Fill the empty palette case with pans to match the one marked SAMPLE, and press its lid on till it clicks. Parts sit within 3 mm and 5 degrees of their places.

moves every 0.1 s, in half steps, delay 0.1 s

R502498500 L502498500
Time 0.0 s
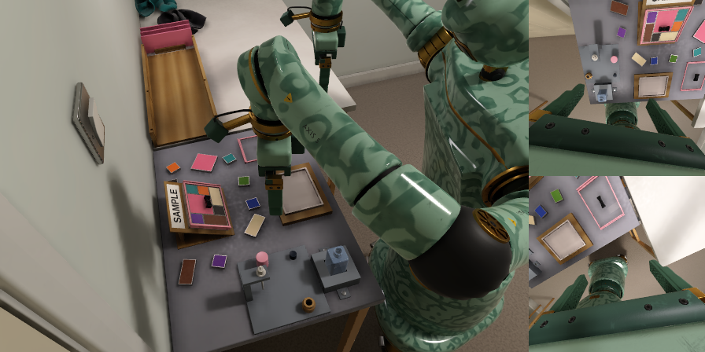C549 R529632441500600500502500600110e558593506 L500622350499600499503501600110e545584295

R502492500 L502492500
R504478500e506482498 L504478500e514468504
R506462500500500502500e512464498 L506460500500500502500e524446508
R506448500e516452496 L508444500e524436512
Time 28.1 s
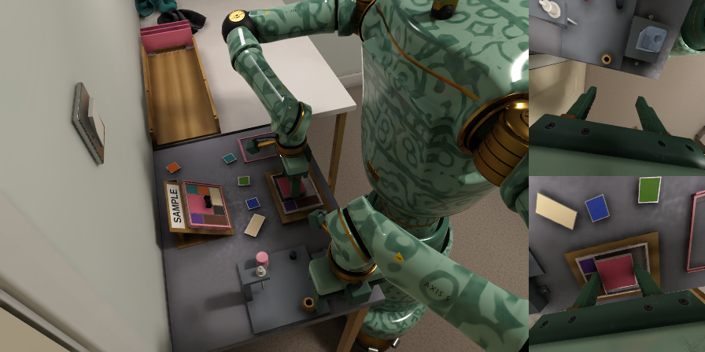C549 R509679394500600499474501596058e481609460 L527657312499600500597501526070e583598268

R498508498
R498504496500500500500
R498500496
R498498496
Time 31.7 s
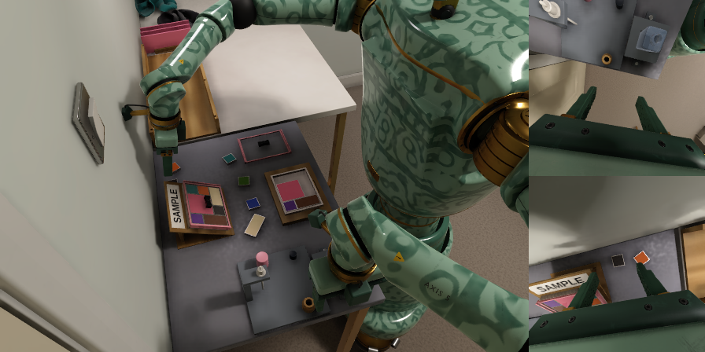C549 R432666404480598495476500597052e481599467 L527657312499600500597501526070e583598268

R498572500
R500572502
R502562502
R502542500
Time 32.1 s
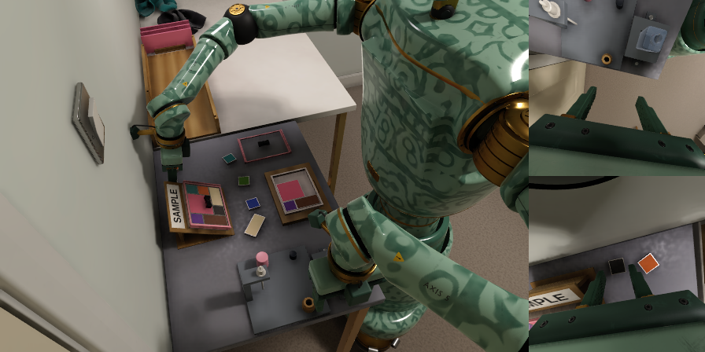C549 R432681404480598495476500597041e481608465 L527657312499600500597501526070e583598268

R502518500
hold
hold
hold
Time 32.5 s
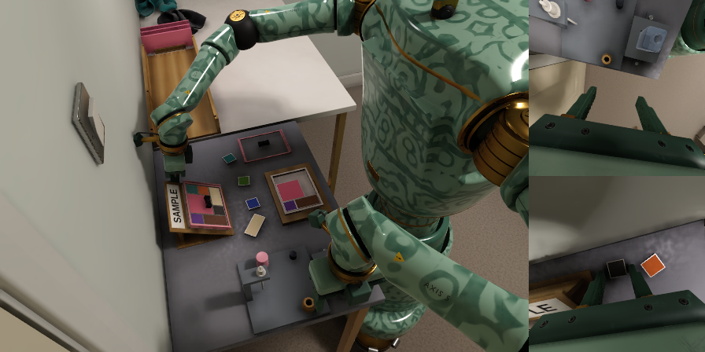C549 R432685404480598495476500597041e482611465 L527657312499600500597501526070e583598268

R500498500500500500479
hold
hold
hold
R500486502500502502500
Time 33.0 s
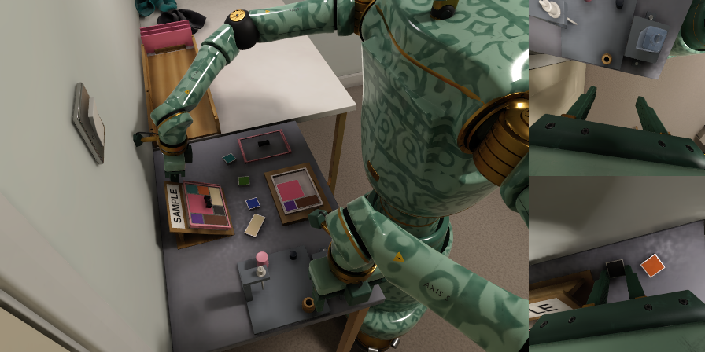C549 R432685404480598495476500597028e482611465 L527657312499600500597501526070e583598268

R500462502500508502500
R502434502500518500490
R508414502500528498500
R526410499500536500500
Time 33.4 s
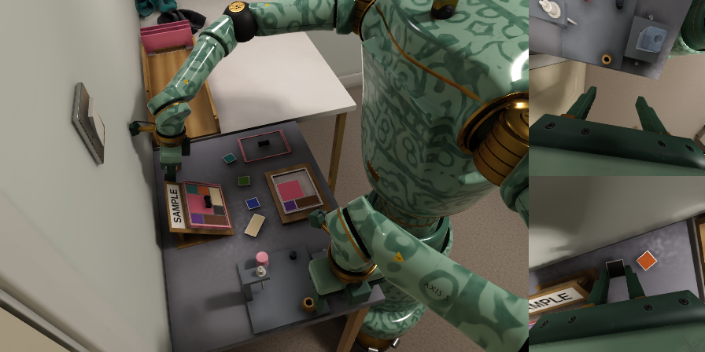C549 R432675404479598497485500599028e481606466 L527657312499600500597501526070e583598268

R550418496500540500500
R574442494500540500500
R594466489500540498500
R602486487502540498500
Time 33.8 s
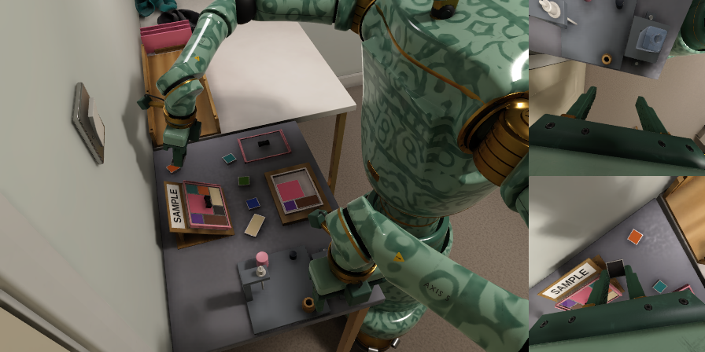C549 R444660403478597502513501599028e481596468 L527657312499600500597501526070e583598268

R604494487500540498500e500500492
R604500487500538498500
R606504487500538498500
R606502485500540498500
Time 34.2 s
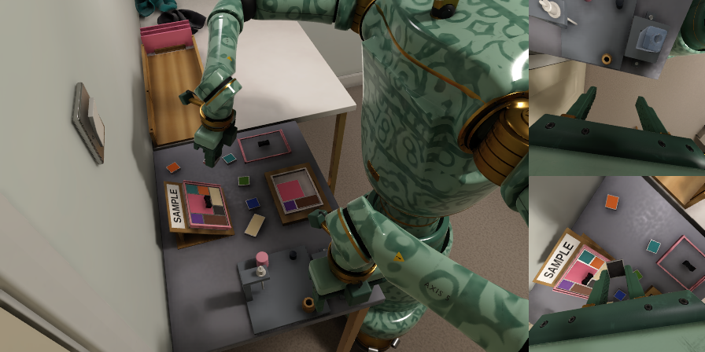C549 R465659400480598508541501591028e481595468 L527657312499600500597501526070e583598268

R610502484500540498500
R608502486502540498500
R606502486500540500500e500522454
R606502485500538500500e502528450
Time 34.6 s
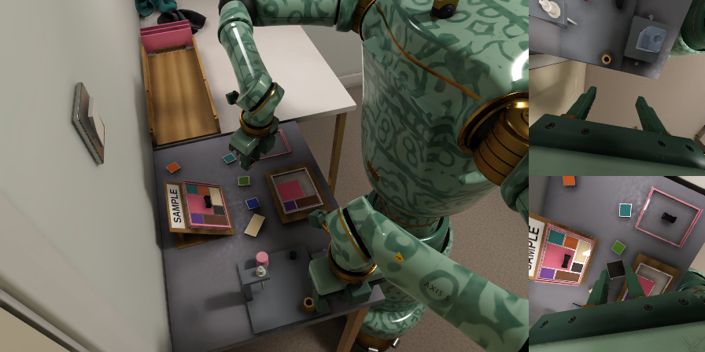C549 R487659397483598514566501576028e481596461 L527657312499600500597501526070e583598268

R607502482500538498500
R604508485500540498500
R598520489500540498500
R586542491500538498500
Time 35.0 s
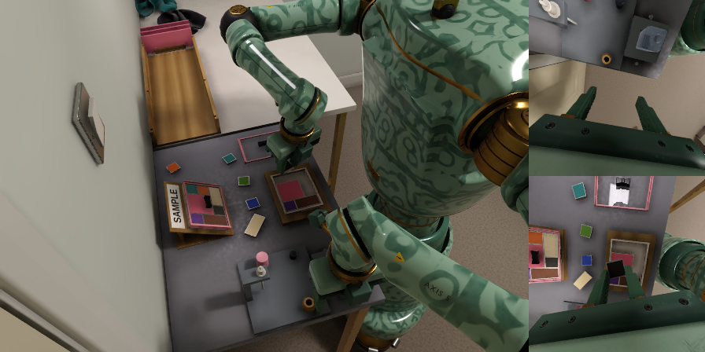C549 R509661393488598518584501554028e482602449 L527657312499600500597501526070e583598268

R566566494500538500500
R540574497500532500500e515576483
R520564499500522500500e512558498
R508544502498512500500e506530504
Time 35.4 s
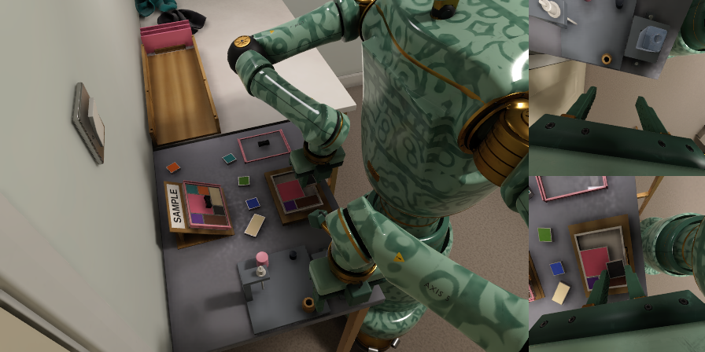C549 R521674392493598521595500531028e485616442 L527657312499600500597501526070e583598268

R502518500498506500500
hold
hold
hold
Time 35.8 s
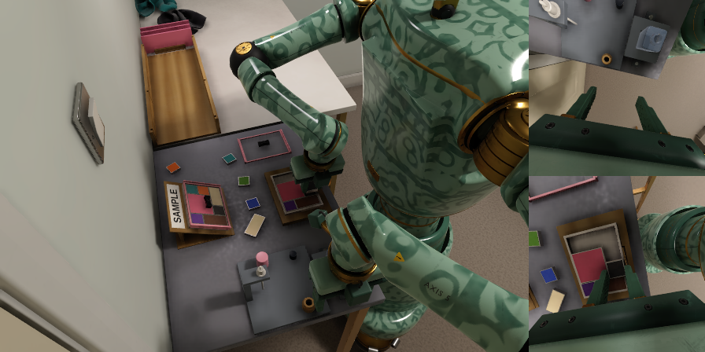C549 R521678392494598520596500527028e486619442 L527657312499600500597501526070e583598268

R502506500
R502512500500498500500
R500510500
hold
R496500500
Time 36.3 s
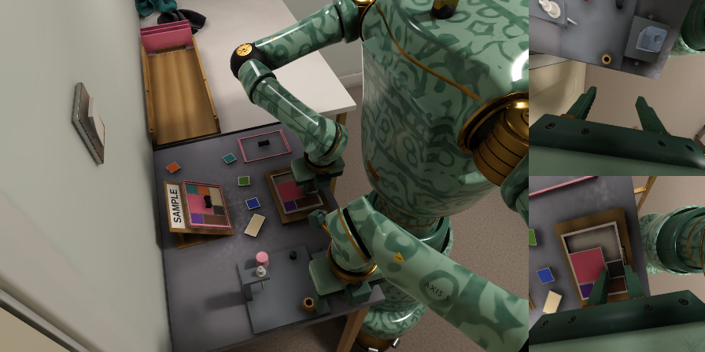C549 R522680392494598520596500528028e486620442 L527657312499600500597501526070e583598268

R494500500
R494502500
R498504500
R502504498
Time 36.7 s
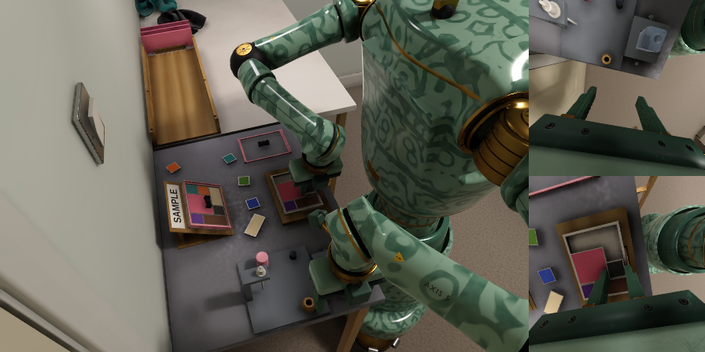C549 R521680392494598521596500528028e486620442 L527657312499600500597501526070e583598268

R504502494
hold
hold
hold
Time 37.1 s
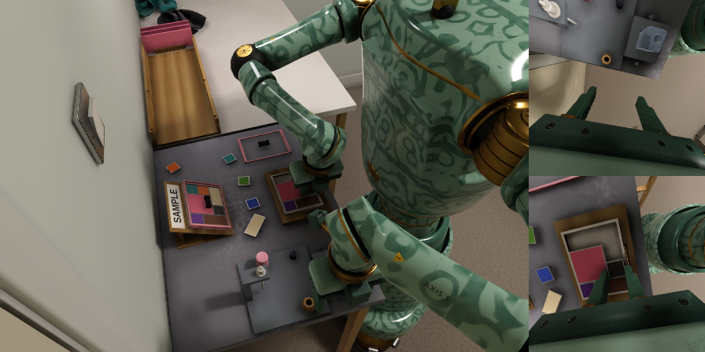C549 R521681391494598521596500528028e487621442 L527657312499600500597501526070e583598268

R500500500500500500514
hold
hold
hold
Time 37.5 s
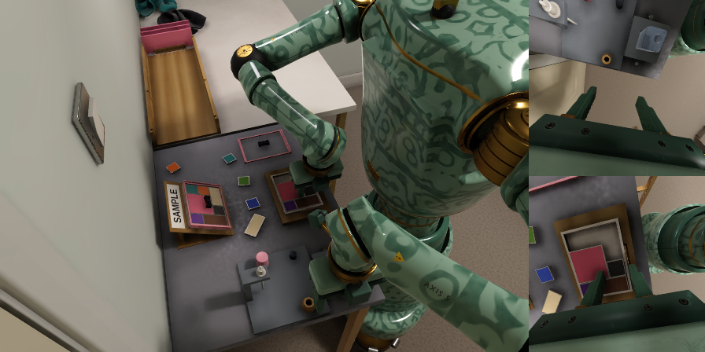C549 R521681391494598520596500528042e487621442 L527657312499600500597501526070e583598268

R500496502500502500500
R496478506498506500500
R488462512498512500500
R471462523496524498500
R453472532494534498500
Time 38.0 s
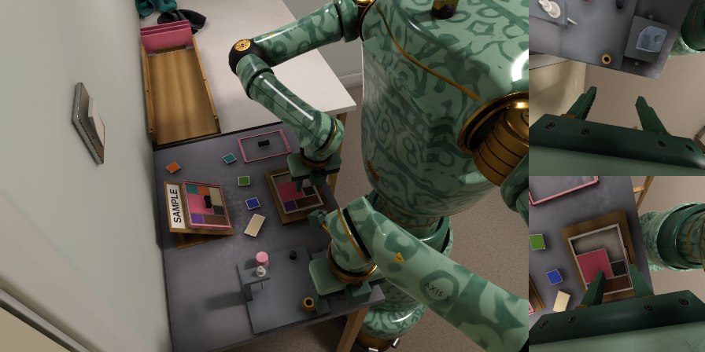C549 R519676393495598520598501521042e485619444 L527657312499600500597501526070e583598268

R443482538494538500500
R439490540494538500500
R439496538494538500500
R441500538494538500500
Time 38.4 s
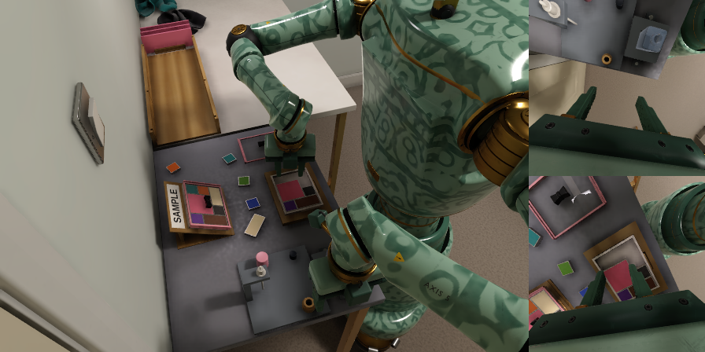C549 R507672401501599515600500494042e483618459 L527657312499600500597501526070e583598268

R441502540496540502500
R441500540494538502500e510512566
R441498540494538502500
R441500542494538504500
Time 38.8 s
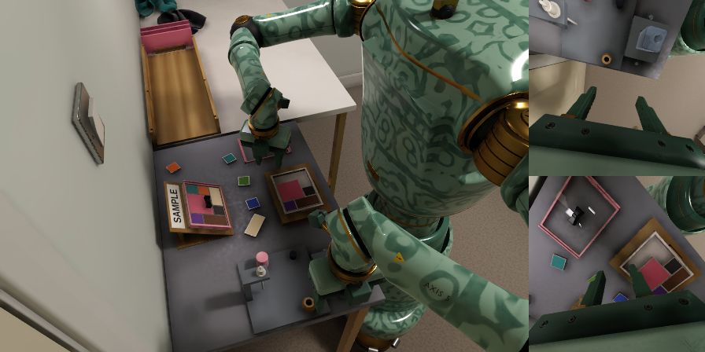C549 R494673409504599510594500466042e484619474 L527657312499600500597501526070e583598268

R439502540496538504500
R439502538496538504500
R437500536494538504500
R437502538494538504500
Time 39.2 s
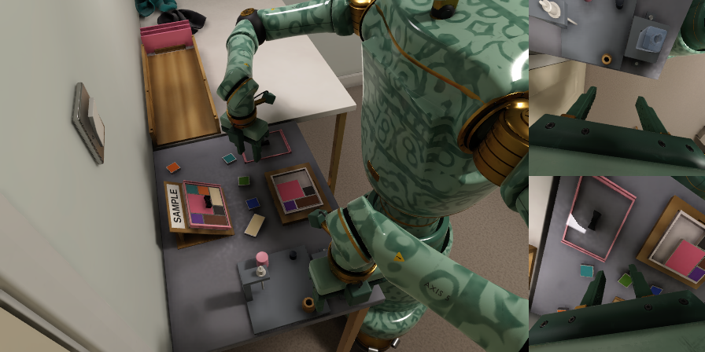C549 R481673417503600505580500440042e487620485 L527657312499600500597501526070e583598268

R439508538496538506500
R441516536496538506500
R459526525496528504500
R478530513498518504500
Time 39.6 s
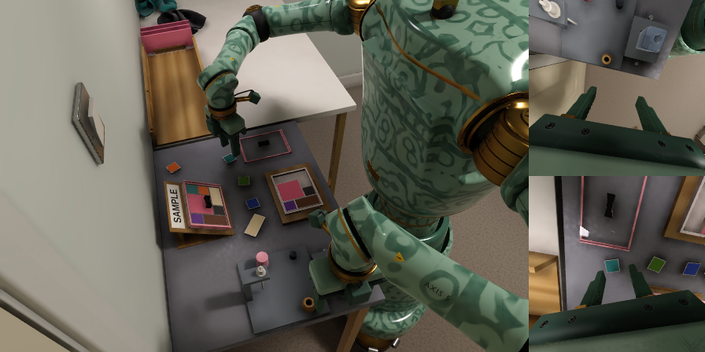C549 R469676425501600501561500421042e491622493 L527657312499600500597501526070e583598268

R492522504
hold
R502500500500500500500
hold
R502502500
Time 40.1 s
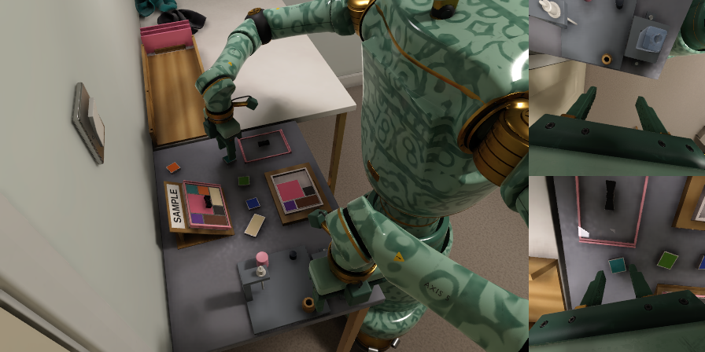C549 R467679426500600501557500418042e492624494 L527657312499600500597501526070e583598268

R502512500
R504522500
R504526500
R502524500
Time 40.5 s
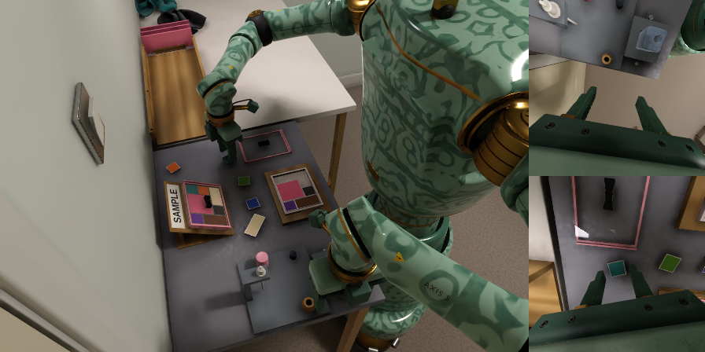C549 R467683426500600501557500418042e492625494 L527657312499600500597501526070e583598268

R502514500
hold
hold
hold
R500500500500500500478
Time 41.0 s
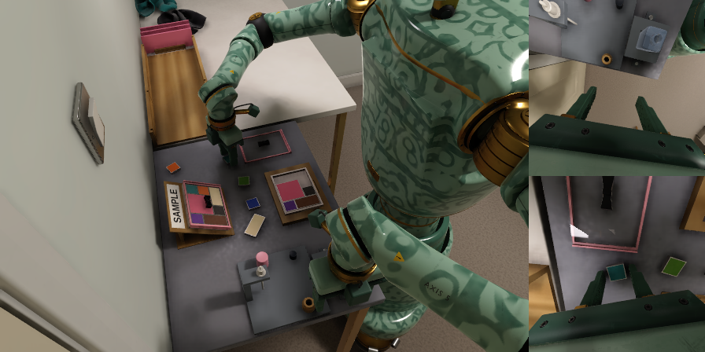C549 R467685426500600501557500418042e493627494 L527657312499600500597501526070e583598268

hold
hold
hold
R502490500500504500500
R504474500500508500500
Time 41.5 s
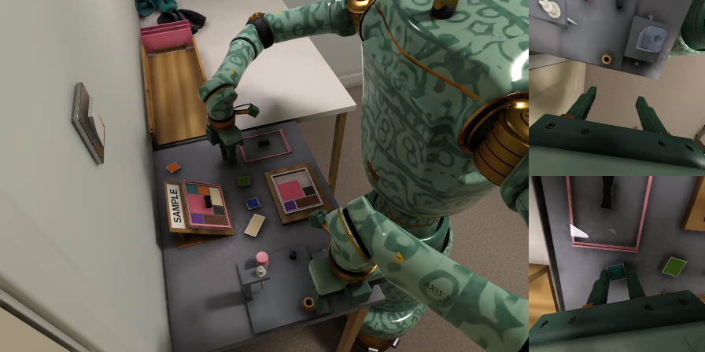C549 R467685426500600501557500418028e493627493 L527657312499600500597501526070e583598268

R506464498500518500500
R508468496500528500500
R514474492500534500500
R518476489500538500500
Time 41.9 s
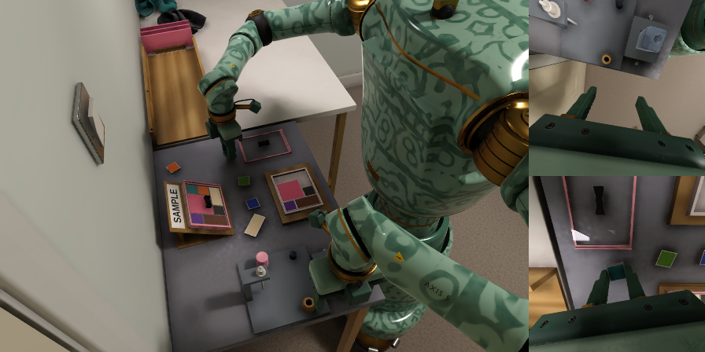C549 R468679425500600501546500411028e492625494 L527657312499600500597501526070e583598268

R522480487500538500500
R524484485500536500500
R526488485500536500500e496500490
R526490487500538500500e496496492
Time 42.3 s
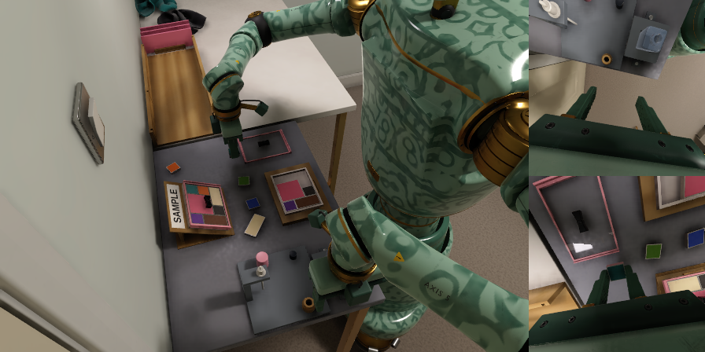C549 R472675422500600500520500402028e492626492 L527657312499600500597501526070e583598268

R526492487500536500500e494494492
R526494485500536500500e496498488
R527496483500536498500e496504486
R527498483500538498500e496502486
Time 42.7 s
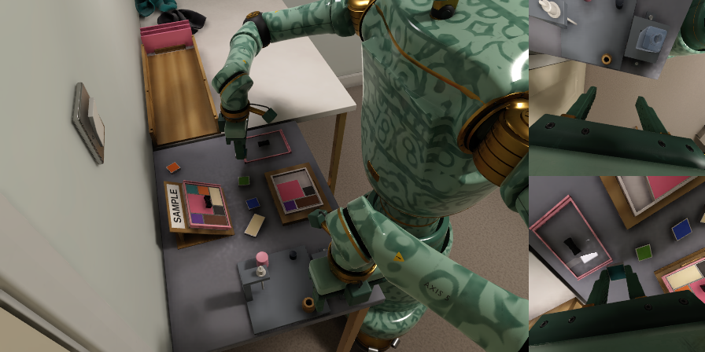C549 R478674419500600500493500400028e491625490 L527657312499600500597501526070e583598268

R527500483500538500500e494498486
R527498483500536500500e494494486
R527498483500536500500e496500486
R528498485500536500500e498504486
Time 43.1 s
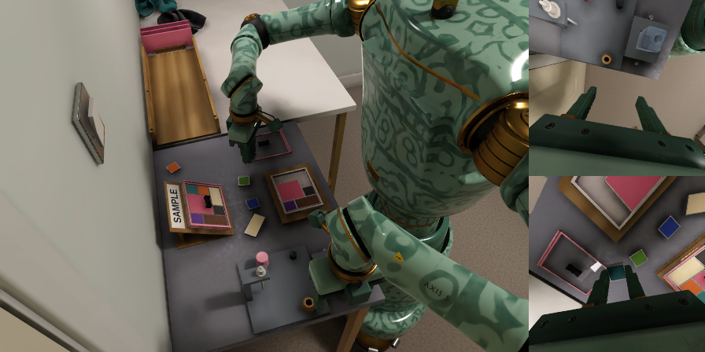C549 R483673416500600500465501406028e489625487 L527657312499600500597501526070e583598268

R528500485500538500500e496502486
R528500485500536500500e493498484
R527500483500536500500e493498484
R527498483500538498500e495502482
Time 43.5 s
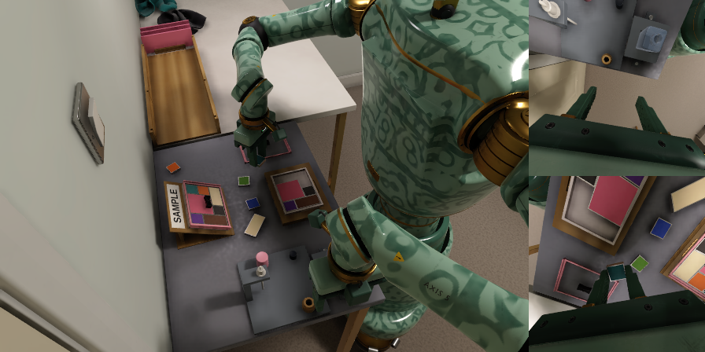C549 R489674412500600500441500419028e488625484 L527657312499600500597501526070e583598268

R528498485500538498500e497504482
R528500487500536500500e497502484
R528502485500536500500e495500482
R527504483500536500500e495500480
